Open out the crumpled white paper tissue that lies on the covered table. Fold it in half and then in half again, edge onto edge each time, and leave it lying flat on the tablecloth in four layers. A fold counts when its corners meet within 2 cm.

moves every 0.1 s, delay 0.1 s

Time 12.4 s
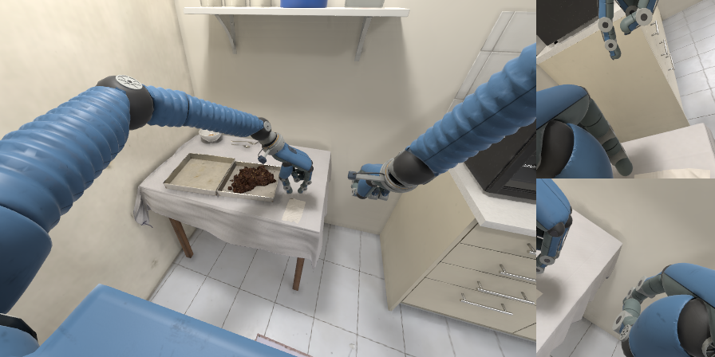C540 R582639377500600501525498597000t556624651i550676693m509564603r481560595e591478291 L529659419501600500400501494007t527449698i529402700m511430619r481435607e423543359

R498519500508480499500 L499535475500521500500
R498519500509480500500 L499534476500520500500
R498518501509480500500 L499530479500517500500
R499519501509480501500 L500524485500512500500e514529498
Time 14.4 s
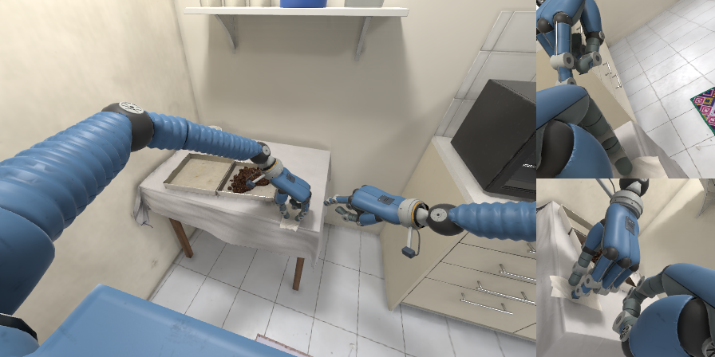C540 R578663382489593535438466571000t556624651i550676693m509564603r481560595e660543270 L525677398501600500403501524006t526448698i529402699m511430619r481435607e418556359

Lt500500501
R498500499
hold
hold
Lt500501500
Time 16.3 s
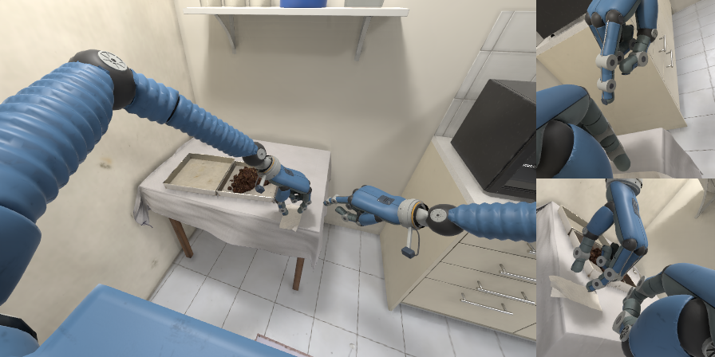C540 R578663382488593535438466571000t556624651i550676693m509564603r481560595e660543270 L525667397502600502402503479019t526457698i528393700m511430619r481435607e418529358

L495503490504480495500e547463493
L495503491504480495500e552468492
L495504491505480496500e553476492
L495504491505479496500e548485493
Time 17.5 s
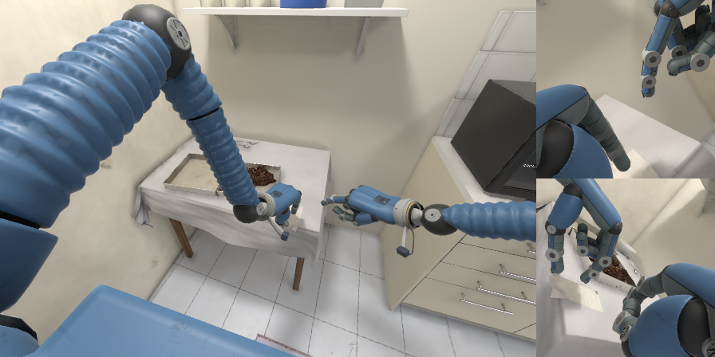C540 R575666385488593535438466571000t556624651i550676693m509564603r481560595e657546274 L521670391515595525448530420019t526457698i528393700m511430619r481435607e452516353

R463529528 L498507489505480495500
R466528524 L498506489504480495500
R470526519 L499506488504479495500
R476523513 L499506489504480495500
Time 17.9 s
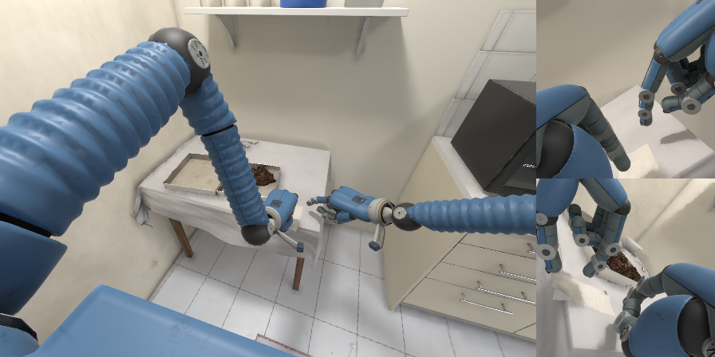C540 R563676394488593534438467571000t556624651i550676693m509564603r481560595e645554287 L520671388515593535471538412019t526457698i528393700m511430619r481435607e459524353

R484515507 L500505491503486496500
hold
hold
hold
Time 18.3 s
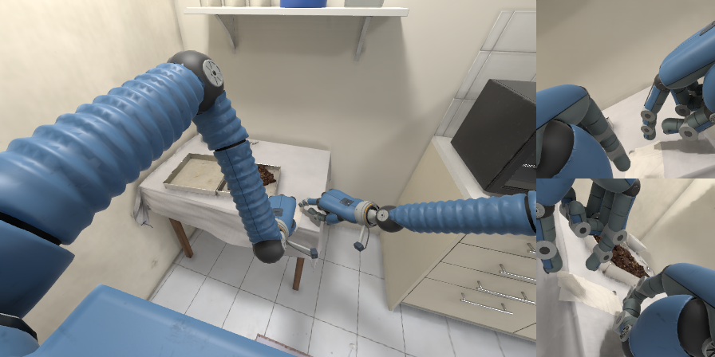C540 R557682398488593534438466571000t556624651i550676693m509564603r481560595e639559291 L519672386512590541490542410019t526457698i528393700m511430619r481435607e464531353

hold
hold
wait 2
R500500499
hold
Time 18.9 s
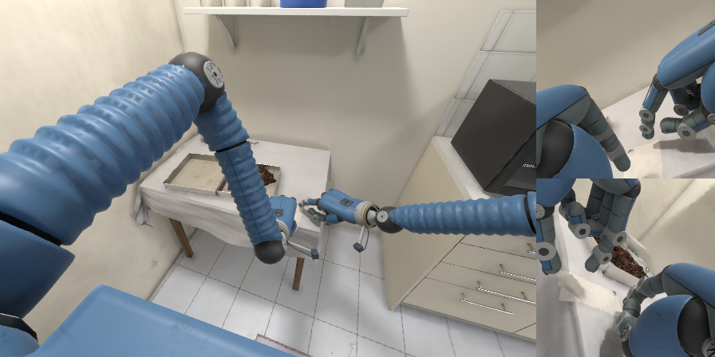C540 R557682398488593535438466571000t556624651i550676693m509564603r481560595e639559291 L519672386512591541490542410019t526457698i528393700m511430619r481435607e464532353

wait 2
R487500499
R474501499 L499501499501500500500
R465503499 L499507498507500498500
R466505499 L498515496514500496500e513547500
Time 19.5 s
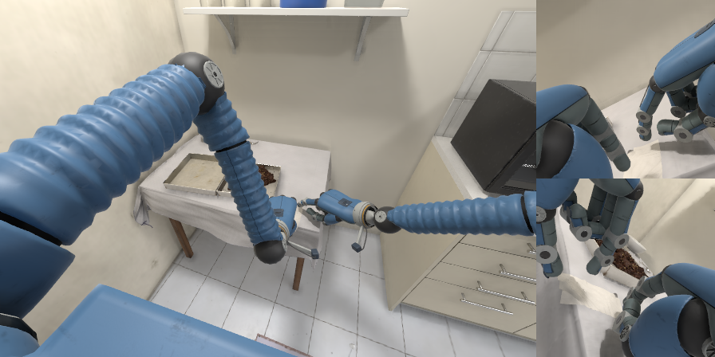C540 R554682398488593535438465571000t556624651i550676693m509564603r481560595e637559293 L519672386512590541490542410019t526457698i528393700m511430619r481435607e464532353

R475508499 L498521494519500494500
R484510498 L499522494521500493500
R493511498 L500519495522500493500
R497511498 L501517498522500493500
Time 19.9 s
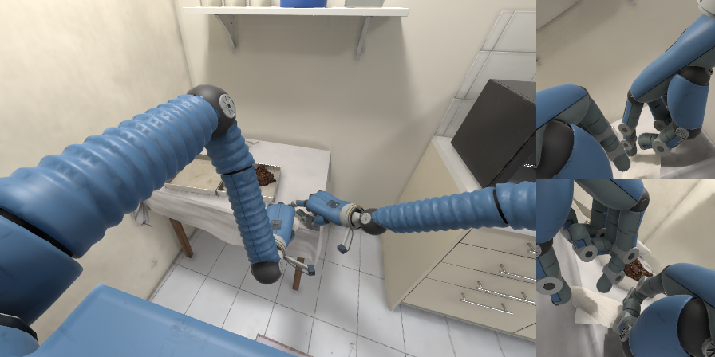C540 R545685398488593535438466571000t556624651i550676693m509564603r481560595e630557299 L519677386517581556493558419019t526457698i528394700m511430619r481435607e469548352

R500508499 L501514501522500493500
L502512503520500494500
L501508503514500496500
R499502499
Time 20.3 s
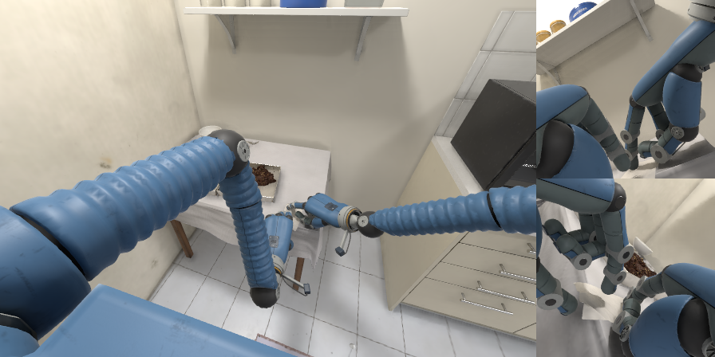C540 R544687398488593535438465571000t556624651i550677693m509564603r481560595e629560299 L520680387523563574498577436019t526457698i528394700m511430619r481435607e475570348

hold
Ri500498501
L499501499500500500500
L499500499
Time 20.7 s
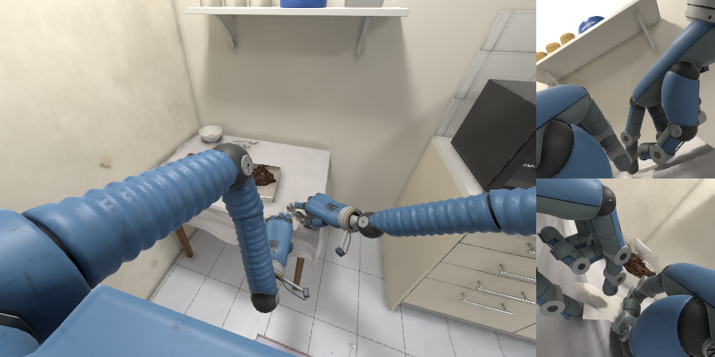C540 R544687398488593536439465571000t556624651i550677693m509564603r481560595e629561299 L520681388524557578499581441019t526457698i528394700m511430619r481435607e476575346

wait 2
Ri500497501 Lt500495500i501506500
L500499499
L500498499t500495500i501506500
L499497499t500495500i500506500
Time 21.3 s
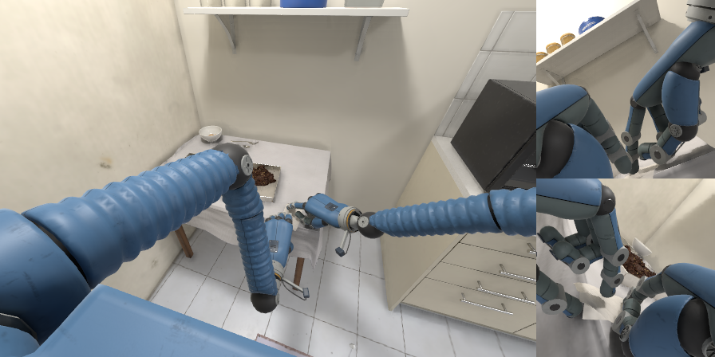C540 R544687398488593536439465571000t556624651i550676693m509564603r481560595e629561298 L520681388524557578499581441012t527453698i529399700m511430619r481435607e476575346

L499497499t500495500i500506500
L499497499t500495500i501506500
Ri500497501 Lt500495500i501506500
L500497499t500495500i501506500
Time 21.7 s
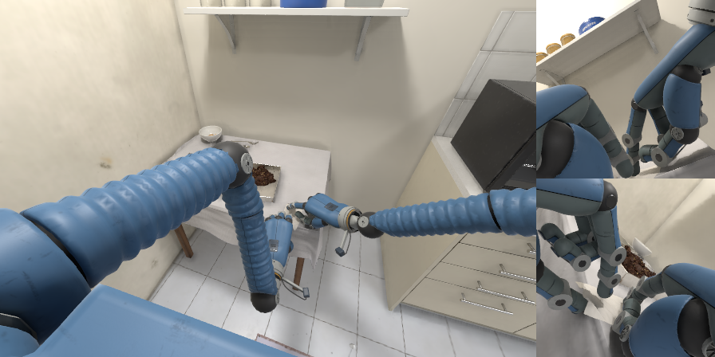C540 R544687398488593536439465571000t556624651i550676693m509564603r481560595e629561298 L520680388524558578499581441003t527447698i529406700m511430619r481435607e476574346

Lt500495500i501506500
L499497499t500495500i501506500
L499498499t499495500i500506500
L499497500t499495500i500506499
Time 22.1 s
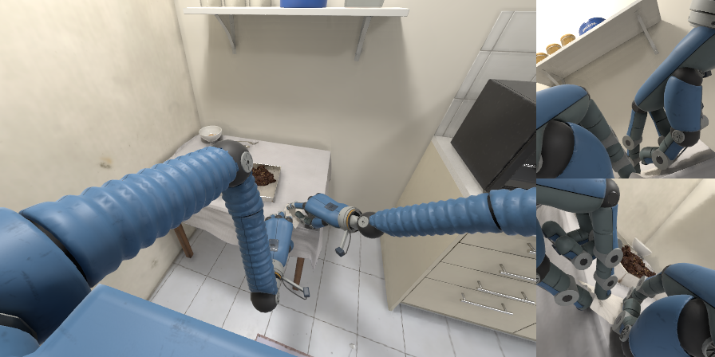C540 R544687398488593536439465571000t556624651i550676693m509564603r481560595e629561298 L520679388524557578499581441000t527441698i531413701m511430619r481435607e476573347

Lt500495500i501506499
L499497499t500493500
Ri499497501 Lt500497499i500503499
Lt500491497i501508498m500500499r500500499
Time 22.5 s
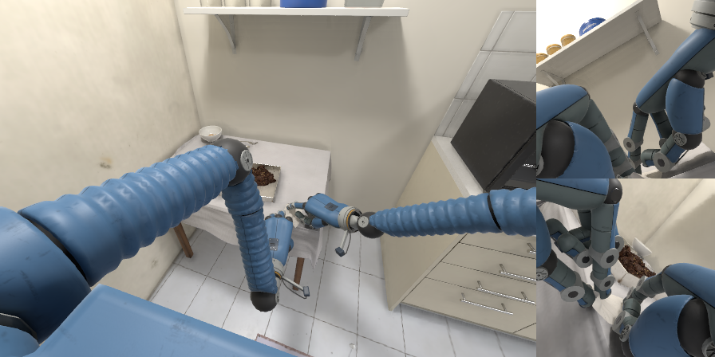C540 R544687398488593536439465571000t556624651i550676693m509564603r481560595e629561298 L520678388524557578499581441000t526439700i531415701m511430619r481435607e476572347

Lt501487496i502512496m500500495r500500495
Ri500497501 Lt501483495i502514495m500501495
Lm500501495r500500495
Lm500500495r500500495
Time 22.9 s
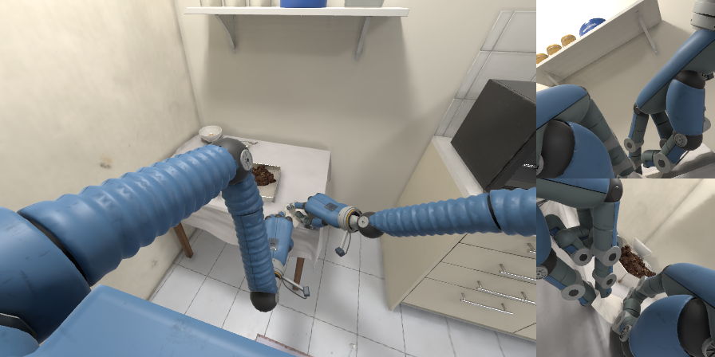C540 R544687398488593536439465571000t556624651i550676693m509564603r481560595e629561298 L520678388524557578499581441000t526438699i530414701m511431615r481435602e476572347

Lm500500495
Lm500500495r500499496
L499501500m500500495r500499496
Lm500500495r500499496
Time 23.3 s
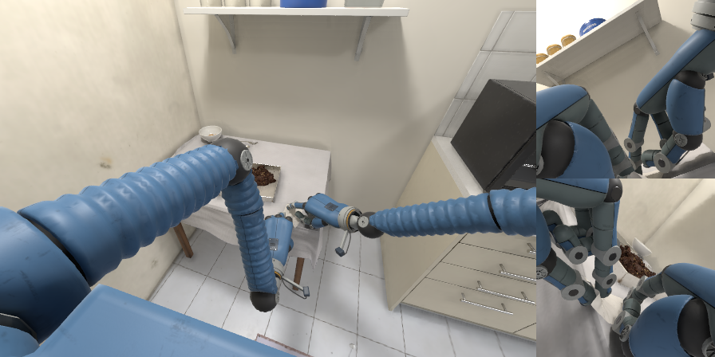C540 R544687398488593536439465571000t556624651i550676693m509564603r481560595e629561298 L520678388524557578499581441000t526438699i530414701m511431608r481434597e476572347

Lm500499495r500499496
Lr500499496
Lm500498498r500498497
Lm500498498r500498498
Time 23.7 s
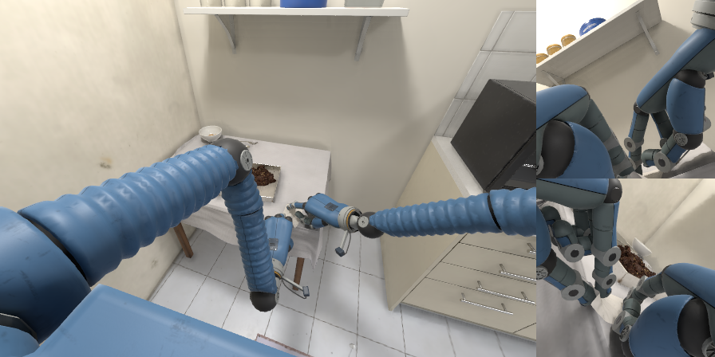C540 R544687398488593536439465571000t556624651i550676693m509564603r481560595e629561298 L520678388524557578499581441000t526438699i530414701m511430603r481433591e476572347

hold
Ri501497502
hold
R500499498
R499498499i500497501
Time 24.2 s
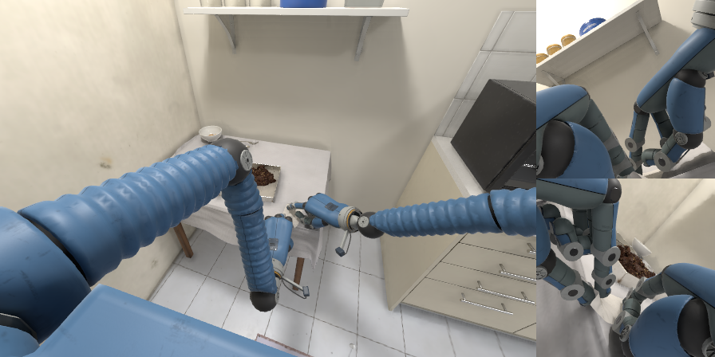C540 R544687398488593536439464571000t556624651i551675694m509564603r481560595e630561298 L520678388524557578499581441000t526438699i530414701m511428601r481431590e476572347

R499497502
R499498505i500498500
R499499509
R499500510i500501499
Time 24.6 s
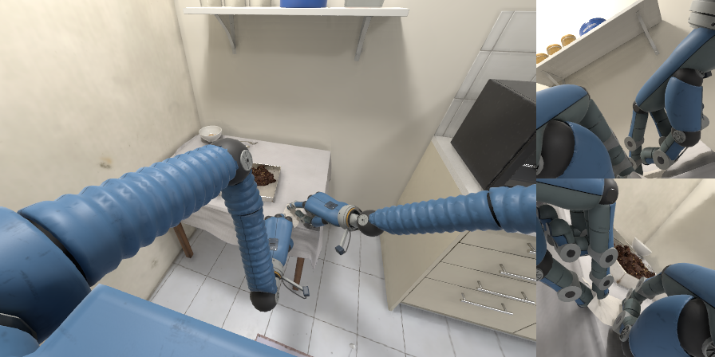C540 R544686399488593535438465571000t556624651i550673694m509564603r481560595e629560299 L520678388524557578499581441000t526438699i530414701m511428601r481431590e476572347

R498500511i500502499
R499500510
R498500507i499502500
R499500505
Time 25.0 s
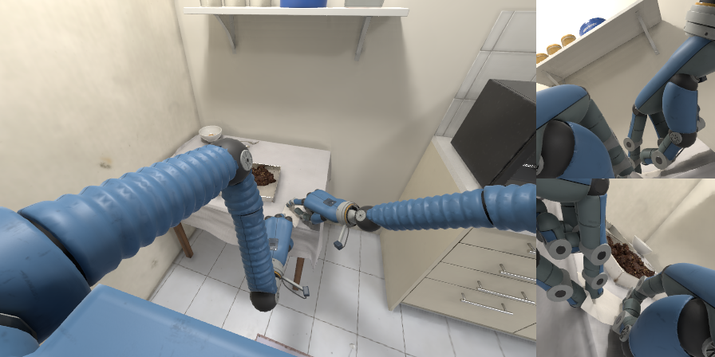C540 R543687403488593534438466571000t556624651i551674693m509564603r481560595e627561300 L520678388524557578499581441000t526438699i530414701m511428601r481431590e476572347

R499502502
R499503500
R499503499
R500502499i501499500
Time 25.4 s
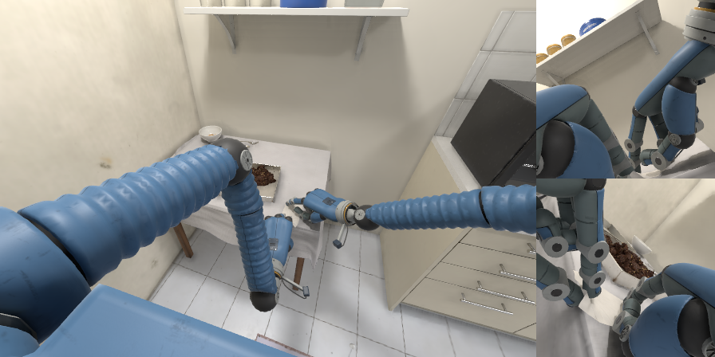C540 R543687404488593535438466571000t556624651i550676693m509564603r481560595e627562300 L520678388524557578499581441000t526438699i530414701m511428601r481431590e476572347

R500500499
R500498500i501499500
R498498503
R497498505i500499500
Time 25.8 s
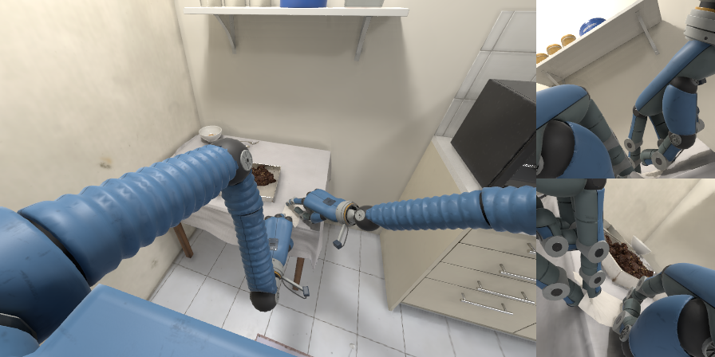C540 R543687404488593535438465571000t556624651i551676693m509564603r481560595e627563300 L520678388524557578499581441000t526438699i530414701m511428601r481431590e476572347

R497501505
R499503502
Ri500501500
hold
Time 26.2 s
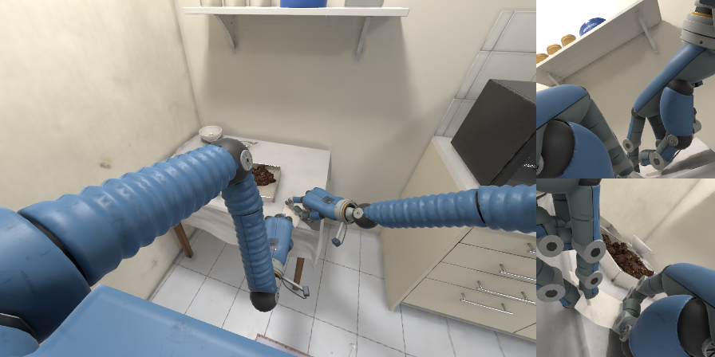C540 R543687406488593535438466571000t556624651i550676693m509564603r481560595e626563300 L520678388524557578499581441000t526438699i530414701m511428601r481431590e476572347

R500496499
R500491499i499498501
R503485497
R508483494
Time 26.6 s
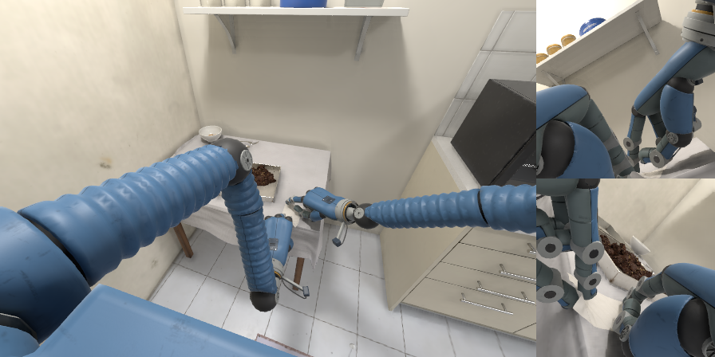C540 R543686406488593535438465571000t556624651i550676693m509564603r481560595e626563300 L520678388524557578499581441000t526438699i530414701m511428601r481431590e476572347

R518486489
R526491486
R530498484
R529501486 L500500499
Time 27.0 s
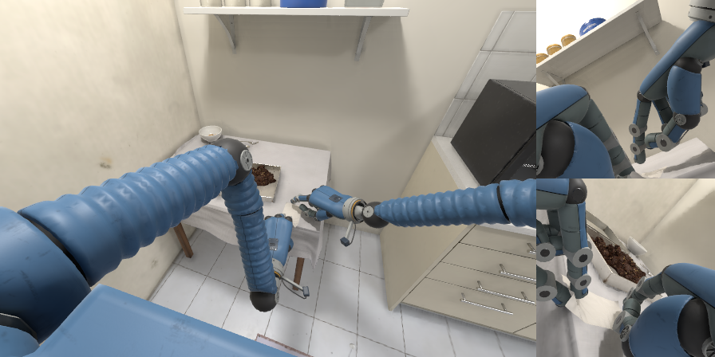C540 R550681402489593536438465571000t556624651i550675694m509564603r481560595e631557298 L520678388524557578499581441000t526438699i530414701m511428601r481431590e476572347

R521503489
R512504493
hold
hold
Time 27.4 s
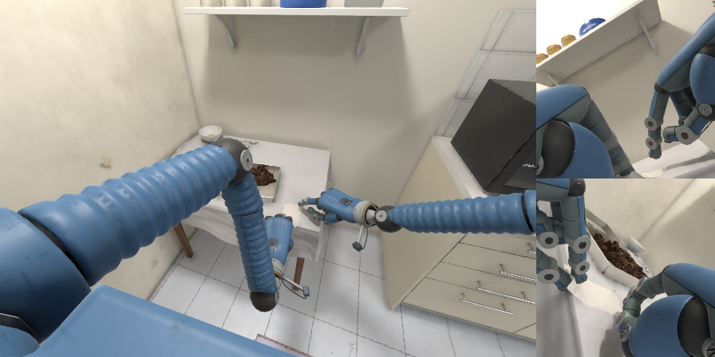C540 R556682399488593535438465571000t556624651i550675694m509564603r481560595e638559292 L520678388524557578499581441000t526438699i530414701m511428601r481431590e476572347

hold
hold
hold
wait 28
R497505500e499514499
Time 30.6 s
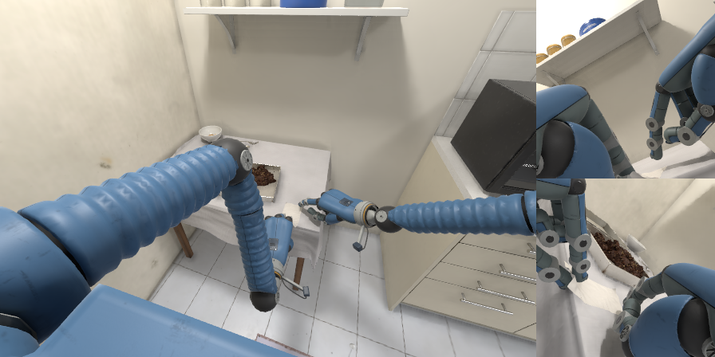C540 R557683399488593535438466571000t556624651i550675694m509564603r481560595e638559292 L520678388524557578499581441000t526438699i530414701m511428601r481431590e476572347

R495511500e498519498
R495515500e497522498
R497514500e497521498 L499499500499500500500
R499510499e499516497 L500495503494501503500
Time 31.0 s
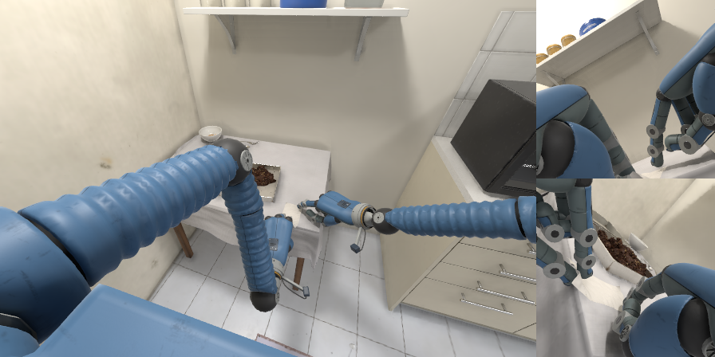C540 R555686399488593535438466571000t556624651i550675694m509564603r481560595e638563292 L520678388524557578499581441000t526438699i530414701m511428601r481431590e476572347

Re499511499 L501489506488502506500
L502484509483503509500
Ri501498500 L503483509480504510500
L503483510480504510500
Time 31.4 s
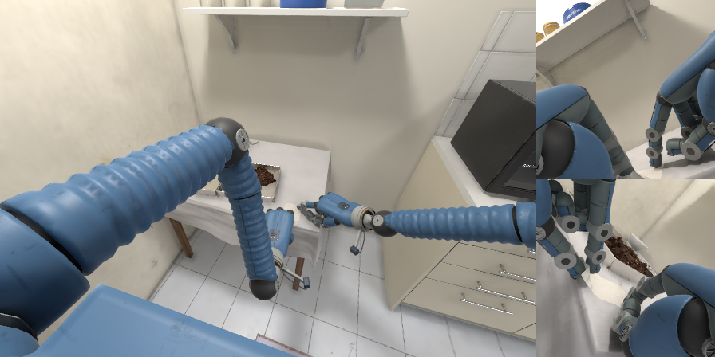C540 R555688399488593535438465571000t556624651i550677693m509564603r481560595e638566291 L520675390521569569492572431000t526438699i530414701m511428601r481431590e474561350

L503484511480504510500
L503486512481505509500
Ri500497501 L504487513481507509500
Ri500497502 L504488514481508509500
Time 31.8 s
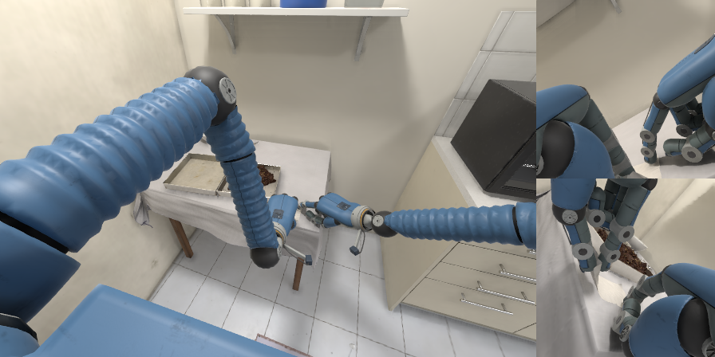C540 R555688399488593535439465571000t556624651i550677692m509564603r481560595e638566291 L521672393515585550481552417000t526438699i530414701m511428601r481431590e469537352

Ri500496502 L504489515481508509500
L504490516481507509500
L505491517481507508500
L506492518481507507500
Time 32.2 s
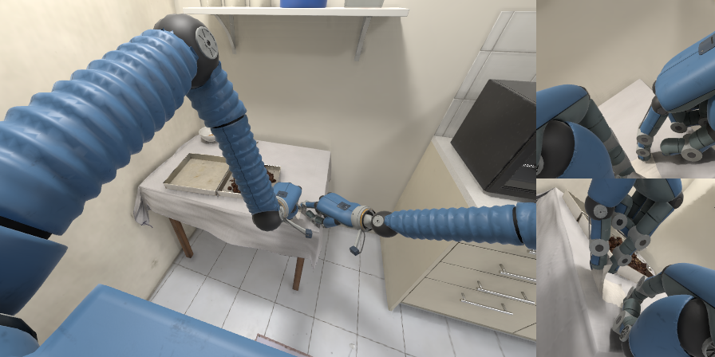C540 R555688399488593536439465571000t556624651i550677693m509564603r481560595e638566291 L523669397508595529469530410000t526438699i530414701m511428601r481431590e464518350

Ri501496502 L505494518481506506500
L505496519480505506500
L505498520480505506500
Ri500496501 L506499520481505506500
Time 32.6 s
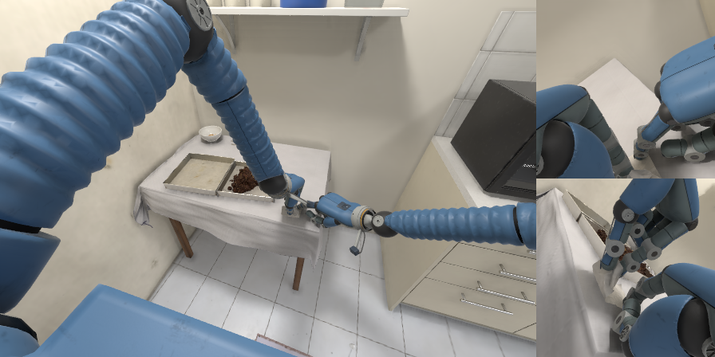C540 R555688399488593536439464571000t556624651i550676694m509564603r481560595e638566291 L524669402501600504461504408000t526438699i530415701m511428601r481431590e464507347

L507501520482504505500
L508503521483503505500
L509505521484502505500e557538483
Ri500496501 L510508519485502505500e540548493
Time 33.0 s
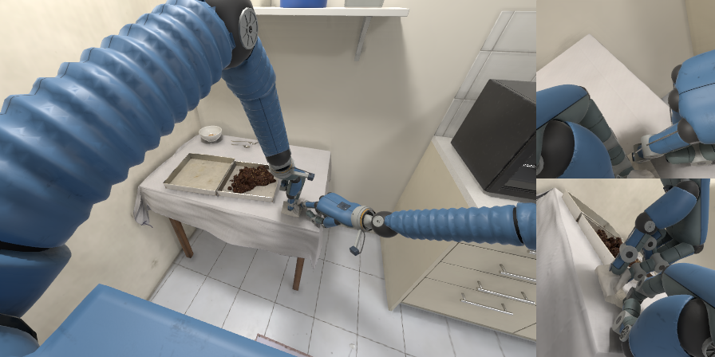C540 R555688399487592536439464571000t556624651i550676693m509564603r481560595e638566291 L526669409494598479456479413000t526438699i530415701m511428601r481431590e481508339

L508511517487501505500e522552503
R499502499 L505514514489500504500e507551509
L502515511491500504500e499549512
L500512507495500502500
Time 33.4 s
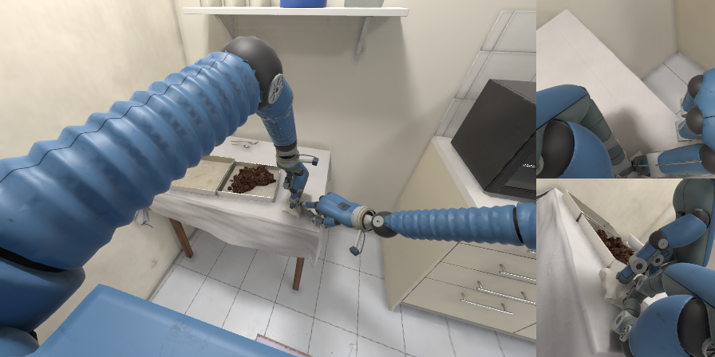C540 R555688399488592536439464571000t556624651i550675693m509564603r481560595e638566291 L528672414488591461457460419000t526438699i530415701m511428601r481431590e491524339

L499507503498500501500
hold
R500502498
Ri500498501
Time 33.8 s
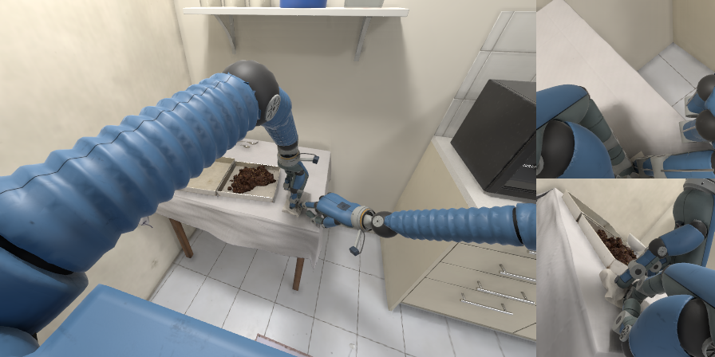C540 R555688399487592536439464571000t556624651i550675693m509564603r481560595e638567291 L528675415486589457457456421000t526438699i530415701m511428601r481431590e490533341

hold
Lt502487496i502514496
Lt502488496i502512496
R501499499 Lt502489497
R506496499 Lt501491498i501509498m500500501r500500501
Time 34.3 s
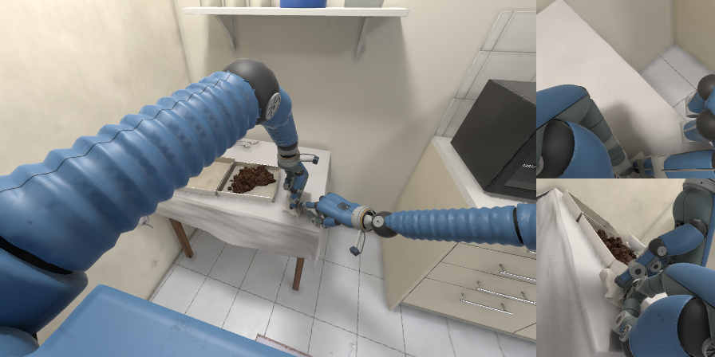C540 R555688399487593536439464571000t556624651i550675693m509564603r481560595e638567290 L528675415487590458457457421000t525438699i530415701m511428601r481431590e490532341

R511491497 Lm500501502r500501502
R513485494i499498501 Lm500501503
R507481488i500501500 Lt501489497r500501502
R497479479i500502499 Lm500500502
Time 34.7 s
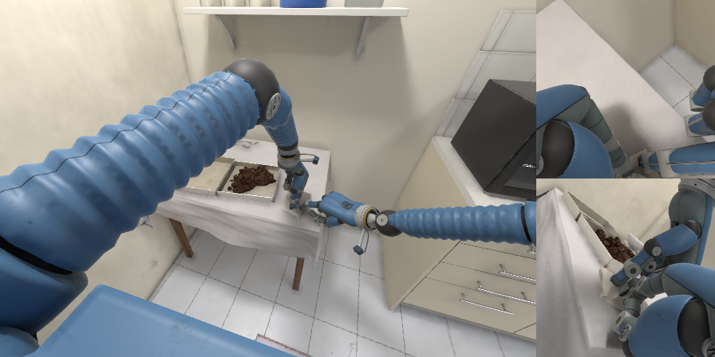C540 R558685398488593536438465571000t556624651i550673694m509564603r481560595e640564289 L528675415487590458457457421000t525440700i531417700m511429603r481432592e490532341

R482484473i500502499
R469491471 Lr500500501
R467499476i500501500
R477502486
